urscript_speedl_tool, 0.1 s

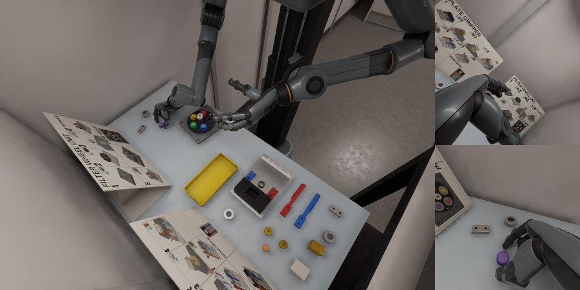R -312 748 594, -27 90 -34, -68 7 73, 22, tips 17 20 124, 26 73 125, 6 43 75, -13 40 67. L -5 412 392, -91 9 40, 36 -29 89, 96, tips 17 13 122, 29 -106 123, 6 -107 125, -18 -107 121. Camera 1643, -6 85 52, 100 6 0

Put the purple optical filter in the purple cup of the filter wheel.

speedl(in_tool([0.000, 0.000, 0.000, 0.00, 0.00, 0.00]), a=5) # right
rq_move(199) # right
set_thumb([0.000, 0.023, 0.000]) # right
set_index([0.000, -0.027, 0.000]) # right
set_middle([0.000, 0.000, 0.000]) # right
set_ring([0.000, 0.000, 0.000]) # right
speedl(in_tool([0.000, 0.000, 0.000, 0.00, 0.00, 0.00]), a=5) # left
rq_move(0) # left
set_thumb([0.000, 0.000, 0.000]) # left
set_index([0.000, 0.000, 0.000]) # left
set_middle([0.000, 0.000, 0.000]) # left
set_ring([0.000, 0.000, 0.000]) # left
